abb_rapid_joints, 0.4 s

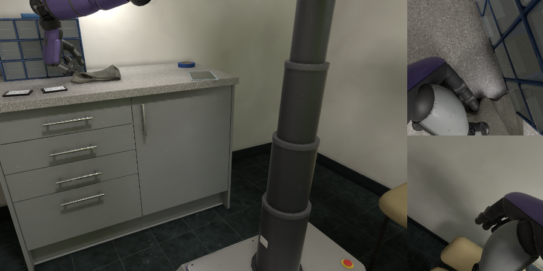R joints 69 5 -66 109 34 -114 77, 660 77 1328, 0 0 -100, 100 0 0, 168, tips 26 -19 216, 37 182 218, 7 183 219, -22 184 213, -49 181 180. L joints -51 22 127 37 46 -81 63, -545 1024 974, 69 35 -63, 67 4 75, 14, tips 26 -53 217, 27 -111 219, 11 -76 130, -17 -70 116, -37 -68 104. Torso joints 760. Camera -663 -636 1231, 43 82 -39, 89 -46 0
T_ROB_R: MoveAbsJ [69.2,5.2,-65.6,108.9,33.8,-114.3,76.9], vmax, fine, tool0;
T_ROB_R: g_MoveTo 168.0;
T_ROB_R: Set_thumb [26.2,-18.5,216.2];
T_ROB_R: Set_index [36.9,182.4,218.3];
T_ROB_R: Set_middle [6.9,183.1,219.3];
T_ROB_R: Set_ring [-21.9,183.8,212.8];
T_ROB_R: Set_little [-49.1,180.7,180.0];
T_ROB_L: MoveAbsJ [-50.8,22.1,126.6,36.9,45.9,-80.9,62.7], vmax, fine, tool0;
T_ROB_L: g_MoveTo 14.3;
T_ROB_L: Set_thumb [26.2,-53.0,217.4];
T_ROB_L: Set_index [26.9,-111.2,219.5];
T_ROB_L: Set_middle [11.4,-75.8,129.7];
T_ROB_L: Set_ring [-17.4,-70.4,115.9];
T_ROB_L: Set_little [-37.4,-68.3,104.4];
Set_torso [759.8];

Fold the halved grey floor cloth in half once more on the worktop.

T_ROB_R: MoveAbsJ [69.2,5.3,-65.6,108.9,33.8,-114.3,76.9], vmax, fine, tool0;
T_ROB_L: MoveAbsJ [-49.5,21.6,126.4,39.3,45.4,-80.0,64.3], vmax, fine, tool0;
T_ROB_L: g_MoveTo 14.4;
T_ROB_L: Set_thumb [26.2,-52.7,217.3];
T_ROB_L: Set_index [26.6,-111.2,219.4];
T_ROB_L: Set_middle [11.3,-75.9,129.9];
T_ROB_L: Set_ring [-17.5,-70.5,116.1];
T_ROB_L: Set_little [-36.4,-68.3,104.0];
